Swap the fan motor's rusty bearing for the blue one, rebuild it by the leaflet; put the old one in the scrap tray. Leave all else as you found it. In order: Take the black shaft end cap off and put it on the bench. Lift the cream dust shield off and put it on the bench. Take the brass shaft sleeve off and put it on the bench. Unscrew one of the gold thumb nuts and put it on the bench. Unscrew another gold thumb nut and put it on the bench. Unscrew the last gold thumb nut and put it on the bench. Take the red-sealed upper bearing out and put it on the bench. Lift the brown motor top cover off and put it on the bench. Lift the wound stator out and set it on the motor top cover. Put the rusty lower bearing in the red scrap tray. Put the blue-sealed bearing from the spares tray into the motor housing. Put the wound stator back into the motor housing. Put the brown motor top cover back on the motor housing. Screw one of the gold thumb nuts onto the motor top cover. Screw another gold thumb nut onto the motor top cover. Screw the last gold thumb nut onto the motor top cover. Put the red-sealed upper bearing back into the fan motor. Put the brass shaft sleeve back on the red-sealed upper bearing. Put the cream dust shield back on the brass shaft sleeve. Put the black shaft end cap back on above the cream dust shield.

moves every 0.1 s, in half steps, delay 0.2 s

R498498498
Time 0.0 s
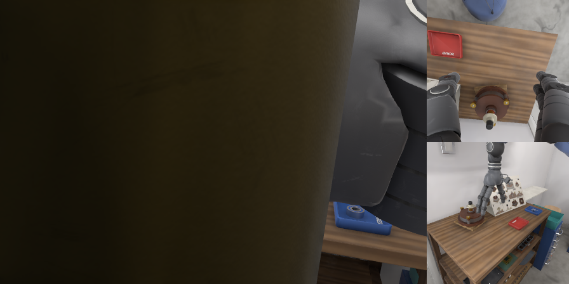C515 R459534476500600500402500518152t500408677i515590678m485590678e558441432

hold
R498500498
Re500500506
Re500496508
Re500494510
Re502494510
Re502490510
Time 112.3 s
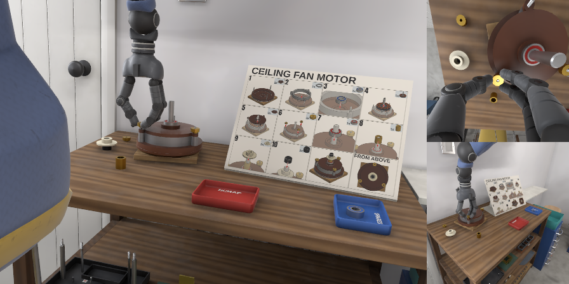C515 R454562518500600499600500497012t500479676i515513678m485513677e505406444

R497496499500402500500i500491496m500493498
R499496498500434500500
R499496498500474500500
hold
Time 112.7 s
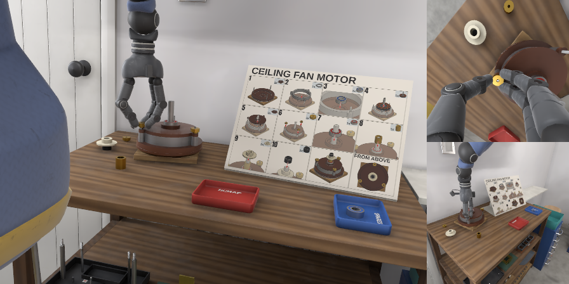C515 R454562518501600499579500561012t500479676i515513677m485513678e495400443

R497498499t500507497i500494497m500494498
Rt500506498i500494498m500495499
hold
R497494499t500507498m500495498
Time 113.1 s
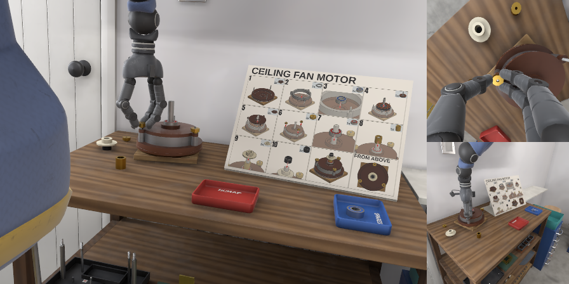C515 R454562518500600499578500562012t500479676i515513677m485513678e495399443

R497490499e513508502
R498488497e520510502
R499488498e520512502
R497488499e518512503
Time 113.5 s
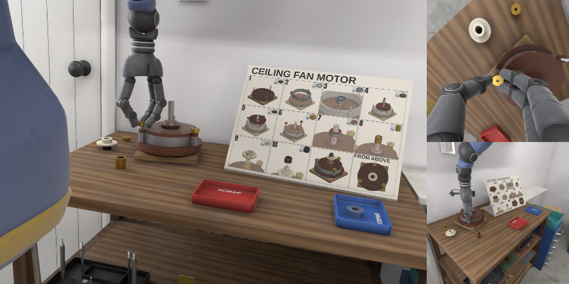C515 R454561518500600499578500562012t500478676i515513678m485513678e496400443

R497488499e518512503
R495488499e518512503
R497488499e518514503
R499490498e515512502
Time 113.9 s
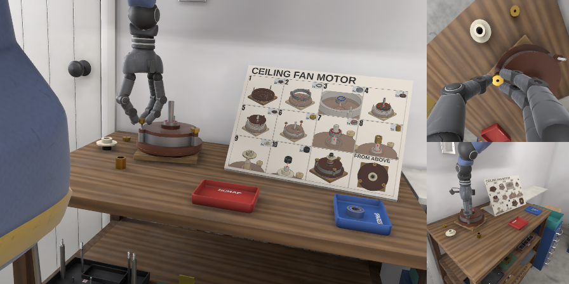C515 R454559518500600500578500562012t500478676i515513677m485513678e500401443

hold
R496496498
hold
hold
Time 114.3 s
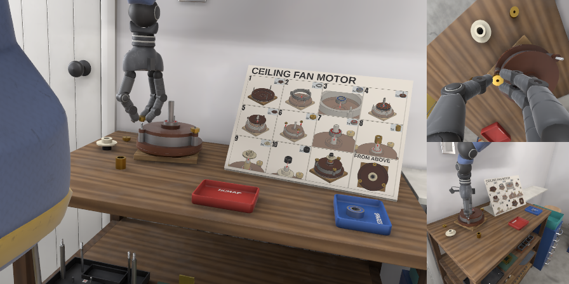C515 R455557518500600499578500562012t500478676i515513677m485513678e503402442

R487482494e512506500
R472468484e523510500
R444478473e522528510
R422500463e498534520
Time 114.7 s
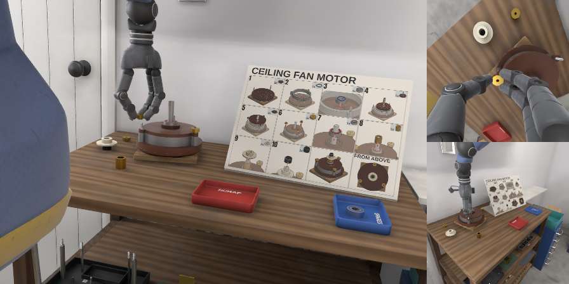C515 R453555517500600500578500562012t500478676i515513677m485513678e504402442

R424528466t500509497i500493497m500494498e477534523
R440550473t500507497i500494497m500495498e471538526
R458574481e476554533
R470592485e482568536
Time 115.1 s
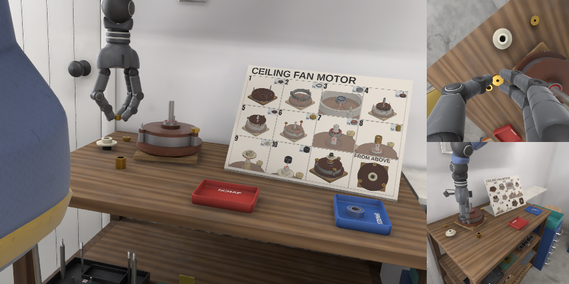C515 R437559510501600499578500562012t500479676i515513677m485513678e502409446

R483590491e494576534
R492574495t500509497i500493497m500494498e517584529
R496548498t500510496i500492497m500493497e520562518
R499526498e508534509
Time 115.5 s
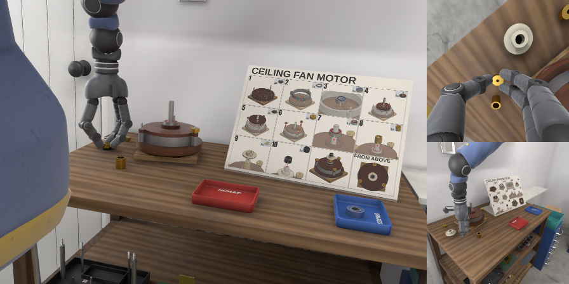C515 R433577508501600499578500562012t500478676i515513677m485513678e500420452

R496508498t500509497i500493497
Rt500506498i500495498m500495498
hold
Rm500495499
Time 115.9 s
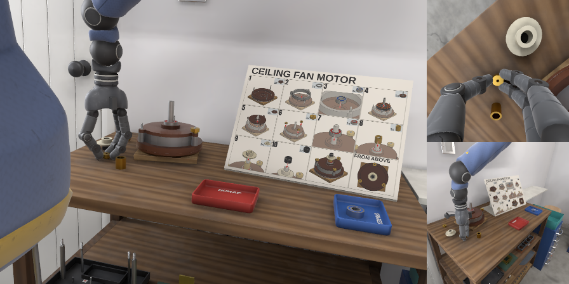C515 R433582508500600499578500562012t500479676i515513677m485513678e502428455

Rt500507498
hold
Rt500504499i500497499m500498499
Rt500500499i500500501m500501500
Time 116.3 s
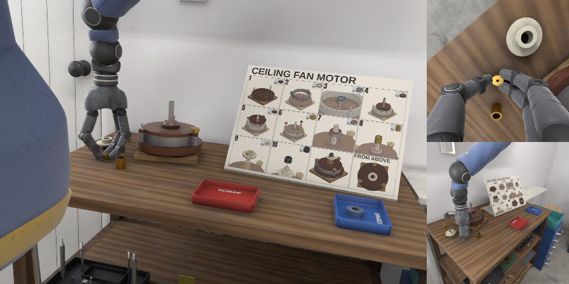C515 R433582508500600499578500562012t500478676i515513677m485513678e502428454

Rt500499500i500502500m500502500
Rt500497500i500503500m500503500
Rt500496500i500504499m500504500
Rt500491500i500512500m500513500
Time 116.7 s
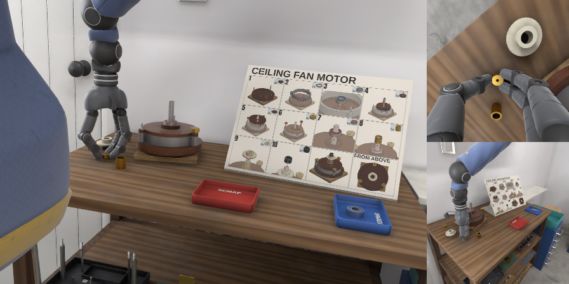C515 R433582508500600499578500562015t500477676i515514678m485514678e502428455

Rt500487500i500514500m500516500
Rt500488500i500511501m500514500
Rt500494500i500506501m500510500
Rt500502500m500507500
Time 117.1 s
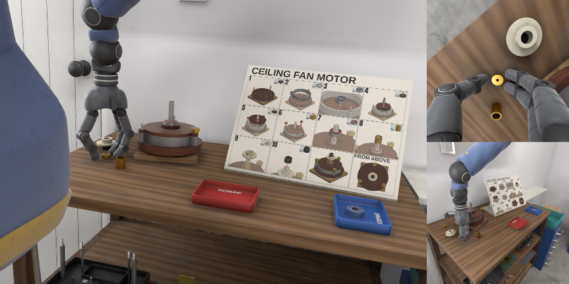C515 R433582508500600499578500562038t500466676i515526677m485526678e502428454

Rt500506500m500503500
Ri500503500m500498500
Rm500496500
hold
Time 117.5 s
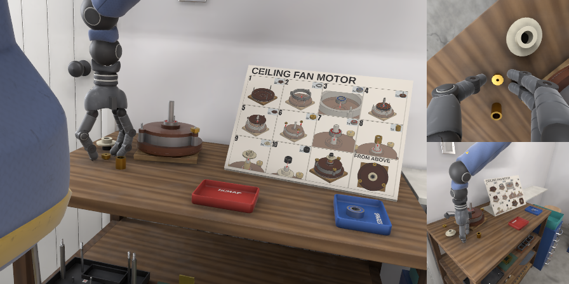C515 R433582508500600499578500562041t500467676i515529678m485534678e502428455

R499486498500506500500t500503500i500498500m500496500
R499466498500518500500t500501500i500499500m500499500
R499446498500542500500t500505499i500495499m500497499e533500492
R502436499500574500500t500501500i500498500m500498500
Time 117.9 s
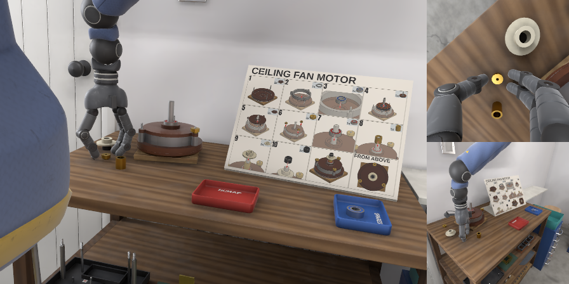C515 R433579508500600499582500557037t500470676i515529678m485529678e503427454

R509436499500594500500t500502500
R513436502500600500500t500499501
R520438502499602498500t500502500i500499500m500499500
R530442503499604498500t500501500i500500501
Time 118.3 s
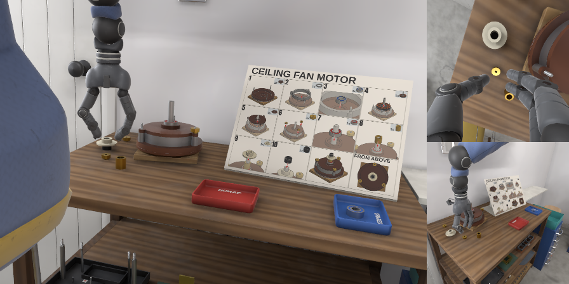C515 R435565508499600500600501495033t500472676i515527678m485527678e514427451

R539448507499604498500t500500501e543506486
R549454508499604498500t500499500e546508484
R555458509500606500500m500500501e551514484
R556462508500606500500e551518484
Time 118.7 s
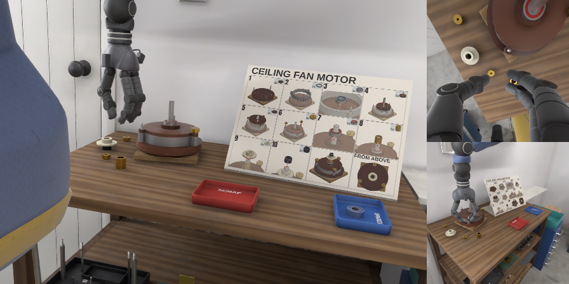C515 R443555510500600500573500432033t500472677i515527678m485527678e522428448

R556464508499604498500e544514483
R555464507499604498500e541514483
R553462508499604498500e541514483
R556462508499606498500e538510482
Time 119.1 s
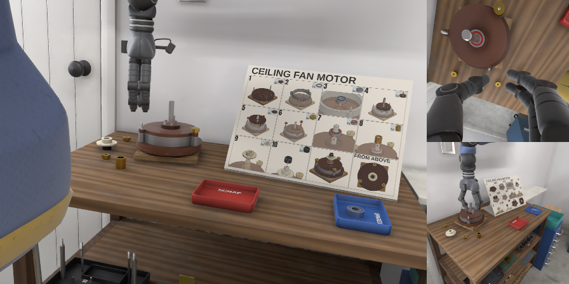C515 R458546512499600501491500400033t500471676i515527678m485527679e536430442

R556470508500606500500e536514483
R556482508500606500500
R558494507499604498500e531518486
R559500509499598498500e523496484
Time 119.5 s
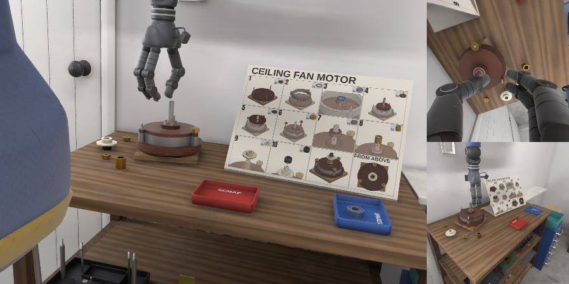C515 R471540514499600501421500439033t500471676i515527678m485527679e546434438

R557504510500598500500e520488483
R556514508500602500500e526508485
R552524506500604500500
R538536505499602498500
